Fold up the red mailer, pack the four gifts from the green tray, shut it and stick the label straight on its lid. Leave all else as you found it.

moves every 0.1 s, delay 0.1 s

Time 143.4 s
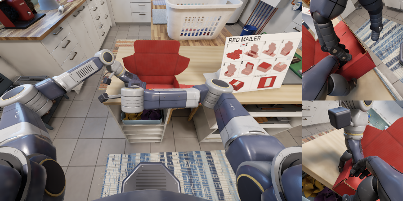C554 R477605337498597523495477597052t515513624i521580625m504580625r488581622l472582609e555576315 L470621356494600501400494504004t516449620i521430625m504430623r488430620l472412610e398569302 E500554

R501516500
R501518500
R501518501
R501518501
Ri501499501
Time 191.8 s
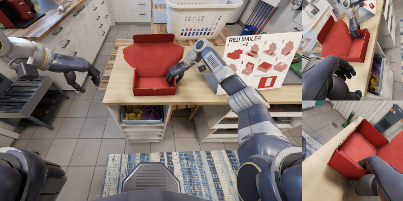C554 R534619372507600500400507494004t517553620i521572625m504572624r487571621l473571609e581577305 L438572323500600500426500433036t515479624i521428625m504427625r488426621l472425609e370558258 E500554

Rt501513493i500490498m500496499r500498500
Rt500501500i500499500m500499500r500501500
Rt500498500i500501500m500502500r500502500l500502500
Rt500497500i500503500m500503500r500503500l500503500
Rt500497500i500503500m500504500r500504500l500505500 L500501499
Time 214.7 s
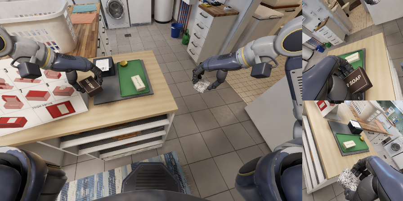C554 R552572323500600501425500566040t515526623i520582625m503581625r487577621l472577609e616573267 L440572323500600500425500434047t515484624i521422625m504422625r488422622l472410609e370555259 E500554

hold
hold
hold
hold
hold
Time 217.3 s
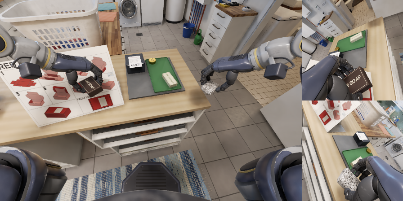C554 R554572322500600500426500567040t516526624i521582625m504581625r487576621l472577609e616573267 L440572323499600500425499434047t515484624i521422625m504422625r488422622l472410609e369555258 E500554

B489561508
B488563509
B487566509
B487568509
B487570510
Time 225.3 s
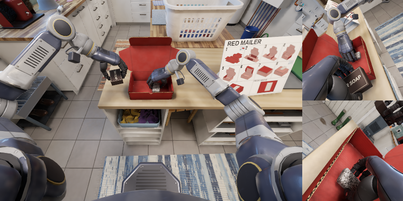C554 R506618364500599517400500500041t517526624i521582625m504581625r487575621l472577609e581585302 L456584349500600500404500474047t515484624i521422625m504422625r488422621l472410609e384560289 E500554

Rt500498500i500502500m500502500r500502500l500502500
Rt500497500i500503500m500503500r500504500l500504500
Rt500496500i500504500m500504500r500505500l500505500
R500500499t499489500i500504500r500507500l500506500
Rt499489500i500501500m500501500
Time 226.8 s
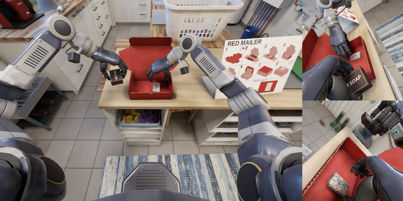C554 R508599362500599514400500502057t515511624i521583625m504583625r487584622l472586609e584575305 L456585349500600500404500474047t515484624i521422625m504422625r488422621l472410609e384560289 E500554

R533474481493510501500e522491490 L502501499
R538478478491512501500e525494485 L516502506500505500500
R539479478491512501500 L534505515500510500500
R536482475494513501500 L544508520500513500500
R533486470498516500500 L545509521500514500500e539496535
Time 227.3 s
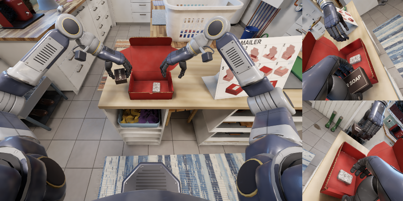C554 R526584351500600501402500522057t515511624i521583625m504583625r487583622l472586609e598572296 L465586353500600500401500483047t515484624i521422625m504422625r488422621l472410609e394560299 E500554

R530487467499517500500 L541513518500512500500
R529487465499517500500 L536519516501509500500t501482497r500502500
R529487465500517500500e524498468 L526530513
R529487467500517499500 L518537511501501500500
R528487467499517499500 L509540506
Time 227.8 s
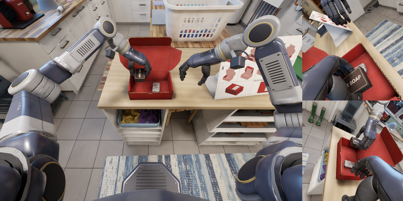C554 R544576332500600501416499554057t515511624i521583625m504583625r487583622l472586609e611573278 L485599363500600500400500500047t515484624i521422625m504422625r488422621l472410609e409564310 E500554

R527488468499516500500 L502538502e504516499
R518492478500511500500 L498536500e500514497
R507497490 L499533498e501515497
L499527499e502513497
L499518500e502508498
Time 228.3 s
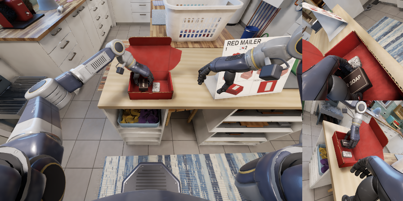C554 R552572322500600501426499567057t515511624i521583625m504583625r487583622l472586609e616573268 L486616364500600500400500500047t515484624i521422625m504422625r488422621l472410609e411573309 E500554

L499509499
hold
hold
hold
hold
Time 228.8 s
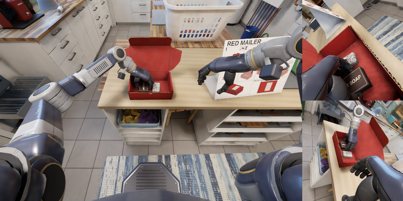C554 R552573322500600500426500567057t515511624i521583625m504583625r487583622l472586609e616573268 L485620364500600500400500500047t515484624i521422625m504422625r488422621l472410609e411574308 E500554

hold
hold
R498500499
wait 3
R500501499 Lt500489499i500506500m500503500r500502500
Lt500498500i500501500m500501500r500501500
Lt500501500i500499500m500499500r500499500l500499500
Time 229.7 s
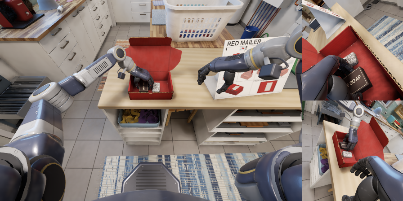C554 R552573323500600500426500567057t515511624i521583625m504583625r487583622l472586609e615573268 L485620364500600500400500500049t515486625i521421626m504421626r488422622l472410609e411574308 E500554

Lt500502500i500497500m500497500r500497500l500497499
Lt500503500i500496500m500496500r500496500l500496499
Lt500506500i500494500m500494500r500493500l500494498
Lt500506500i500494500m500494500r500493500
Li500496500l500498499
Ll500502501
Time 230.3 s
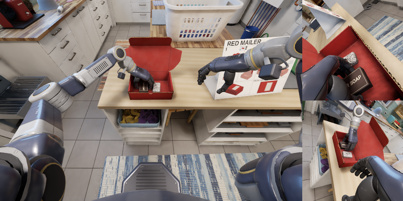C554 R552573323500600500426500567057t515511624i521583625m504583625r487583622l472586609e615573268 L485620364500600500400500500063t515492625i521414626m504414626r488413622l472404607e411574308 E500554

Ll500504502
L500497499l500506502
L500487498
L499474498
L498462497e498479505
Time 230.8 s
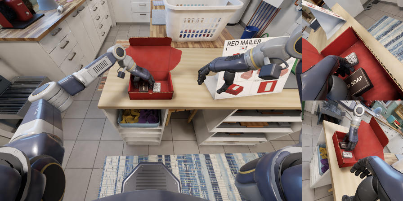C554 R552573323500600500426500567057t515511624i521583625m504583625r487583622l472586609e615573268 L486614364500600500400500500064t515493625i521413626m504413626r488413622l473411609e410572308 E500554

L496456495e495476503
L490457492500498500500e490479499
R499500499 L482463487500495500500e481483492
L471470482500491500500e471487484
L464474478499489500500e466492477
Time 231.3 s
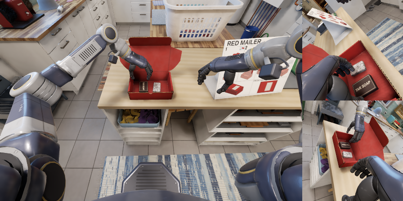C554 R552572323500600500426500567057t515511624i521583625m504583625r487583622l472586609e615573268 L480594360500600501400500494064t515493625i521413626m504413626r488413622l473411609e401562305 E500554

L462476477499489500500e467493474
L464478475500488500500e468490472
L466483471500486500500e467494466
L467486467499484500500e469496463
L467487466499483500500e470495458
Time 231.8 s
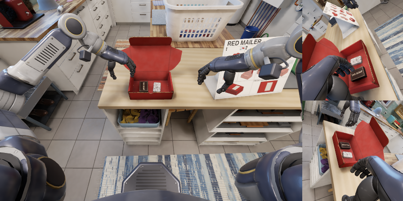C554 R552573323500600500426500567057t515511624i521583625m504583625r487583622l472586609e616573269 L459582345500600501406500467064t515493625i521413626m504413626r488413622l473411609e382559287 E500554

L467487466500483500500e474495457
L467486467500483500500e477495455
L467487466499483500500e482495456
L467487466499483500500e485494453
L473490471499486500500
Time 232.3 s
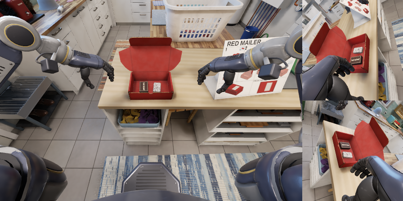C554 R552572323500600500426500567057t515511624i521583625m504583625r487583622l472586609e616573269 L442574329500600501419500441064t515493625i521413626m504413626r488413622l473411609e370556262 E500554

L486495484499493500500
hold
hold
L500501500500500501500
hold
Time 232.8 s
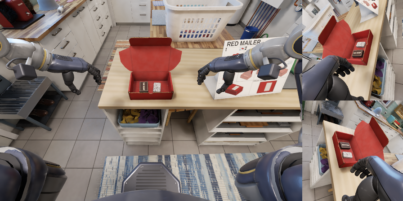C554 R552573323500600500426500567057t515511624i521583625m504583625r487583622l472586609e616574269 L437573323500600500425500433064t515493625i521413626m504413626r488413622l473411609e369557256 E500554

R500500497500500500500
hold
R500501499
B500498500
B500495501
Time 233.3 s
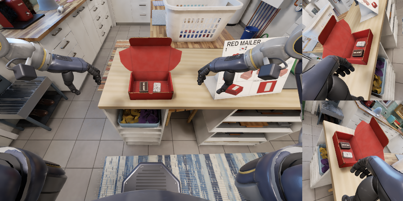C554 R552573323500600500426500567057t515511624i521583625m504583625r487583622l472586609e616574269 L437573323500600500426500433064t515493625i521413626m504413626r488413622l473411609e369557256 E500554

B499490502
B499485502
B498481503
R503501499 L503500499500500500500 B498477504
B498472504
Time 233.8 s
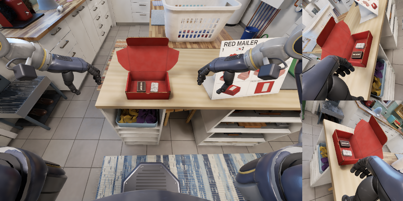C554 R552573323500600500426500567057t515511624i521583625m504583625r487583622l472586609e617574269 L437573323500600500426500433064t515493625i521413626m504413626r488413622l473411609e371557256 E500554

B498468505
B497464506
B497460507
B497456507
B497452507
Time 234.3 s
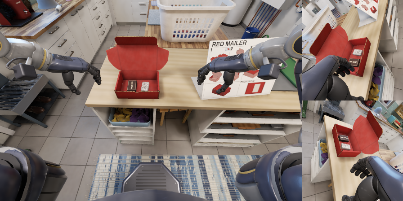C554 R552573323500600500426500567057t515511624i521583625m504583625r487583622l472586609e616574269 L437573323500600500426500433064t515493625i521413626m504413626r488413622l473411609e370557257 E500554

B496449508
B496446509
B496443509
B496440509
B496438510
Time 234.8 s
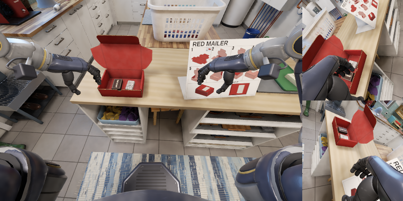C554 R552573323500600500426500567057t515511624i521583625m504583625r487583622l472586609e616574269 L437573323500600500426500433064t515493625i521413626m504413626r488413622l473411609e370557257 E500554

B496435511
B495433511
B495431511
B495430511
B495429512
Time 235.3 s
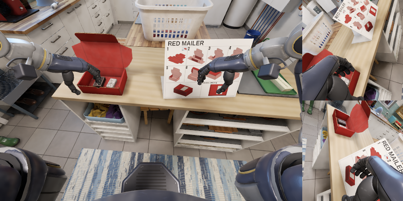C554 R552573323500600500426500567057t515511624i521583625m504583625r487583622l472586609e616574269 L437573323500600500426500433064t515493625i521413626m504413626r488413622l473411609e369557257 E500554

B495428512
B496426512
B495426511
B495426512
B495426512
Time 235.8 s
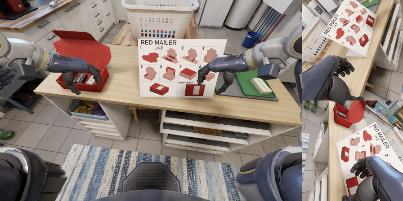C554 R552573323500600500426500567057t515511624i521583625m504583625r487583622l472586609e615574269 L437573323500600500426500433064t515493625i521413626m504413626r488413622l473411609e369557256 E500554

B495427512
B495428511
B495428511
B495429511
B495431511
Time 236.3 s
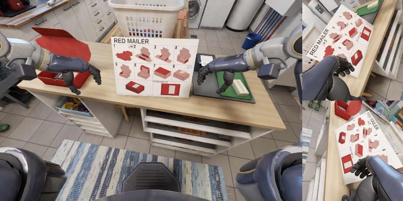C554 R552573323500600500426500567057t515511624i521583625m504583625r487583622l472586609e619574269 L437573323500600500426500433064t515493625i521413626m504413626r488413622l473411609e373557256 E500554

B496433511
B496435511
B496437510
B496439510
B496442510
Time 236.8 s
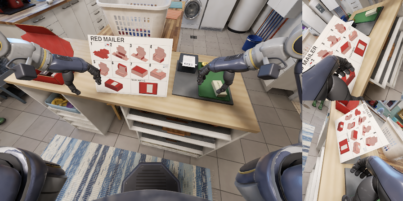C554 R552573323500600500426500567057t515511624i521583625m504583625r487583622l472586609e618574269 L437573323500600500426500433064t515493625i521413626m504413626r488413622l473411609e372557256 E500554

B496446509
B496449508
B497452507
B497455507
B497459507
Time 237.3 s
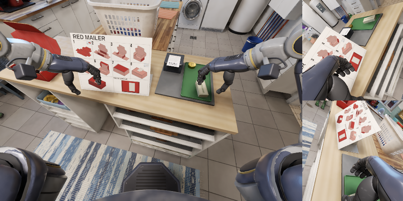C554 R552573323500600500426500567057t515511624i521583625m504583625r487583622l472586609e615574269 L437573323500600500426500433064t515493625i521413626m504413626r488413622l473411609e369557257 E500554

B497463506
B497468505
B498472505
B498476504
B499480503
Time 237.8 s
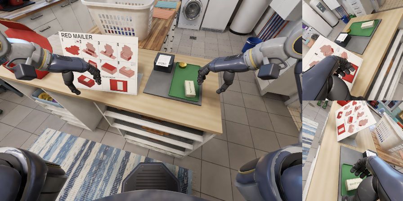C554 R552573323500600500426500567057t515511624i521583625m504583625r487583622l472586609e616574269 L437573323500600500426500433064t515493625i521413626m504413626r488413622l473411609e370557256 E500554

B499484502
B499489502
B499494501
hold
hold
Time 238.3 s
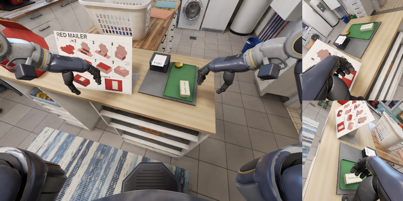C554 R552573323500600500426500567057t515511624i521583625m504583625r487583622l472586609e615574269 L437573323500600500426500433064t515493625i521413626m504413626r488413622l473411609e369557257 E500554

hold
hold
hold
L521503506500504500500t500502500i500498500m500498500r500498500l500498500
L540505513500509500500t500505500i500495500m500495500r500495500l500496499
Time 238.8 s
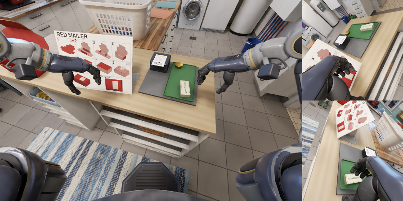C554 R552573323500600500426500567057t515511624i521583625m504583625r487583622l472586609e616574269 L437573324500600500425500434064t515493625i521413626m504413626r488413622l473411609e370556260 E500554

L549507517500511500500l500496499e514489548
L549507517500511500500e517489546
L548506515501510500500e521491545
L548506514501510500500e524495544
L547506515501510499500e529496543
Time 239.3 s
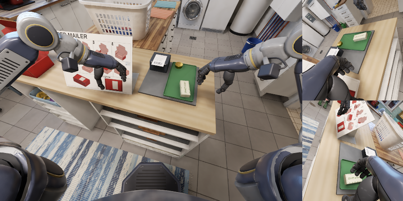C554 R552573323500600500426500567057t515511624i521583625m504583625r487583622l472586609e615573269 L463576332499600499414499450074t515498625i521409626m504409626r488408622l472407608e380552285 E500554

L547506516501510499500e531497540
L547506516501511500500e534497538
L547507515500511500500e538497536
L547507515500510499500
L547506515501510499500
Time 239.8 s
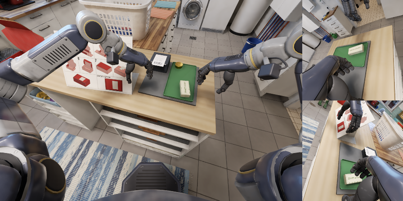C554 R552572323500600500426500567057t515511624i521583625m504583625r487583622l472586609e615573269 L492579342499600499405499470074t515498625i521409626m504409626r488408622l472407608e400550305 E500554

L547506516501510500500
L547506516501510500500e547498523
L547506515501510499500e547499519
L546506515501511499500e551500516
L546507515500511499500e553500512
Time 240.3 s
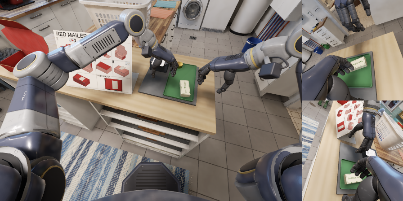C554 R552573323500600500426500567057t515511624i521583625m504583625r487583622l472586609e615574268 L518583351499600500401499490074t515498625i521409626m504409626r488408622l472407608e426551317 E500554

L546507516500510499500
L546506516501510499500
L545508515501510500500
L537514512501508500500
L526524508501506499500
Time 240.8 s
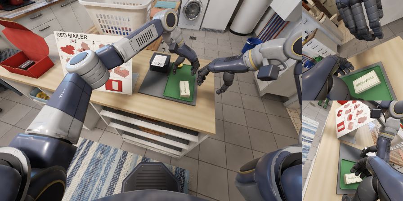C554 R552573323500600500426500567057t515511624i521583625m504583625r487583622l472586609e615574268 L543588359499600499400499508074t515498625i521409626m504409626r488408622l472407608e458551317 E500554

L512537505501503499500
L502543501
L498529499
L498510499
hold
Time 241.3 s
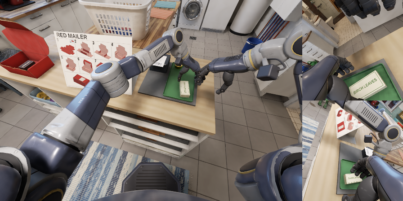C554 R552573323500600500426500567057t515511624i521583625m504583625r487583622l472586609e615574268 L546603361500600500401500511074t515498625i521409626m504409626r488408622l472407608e464559315 E500554

L499500498
hold
hold
L497501499
hold
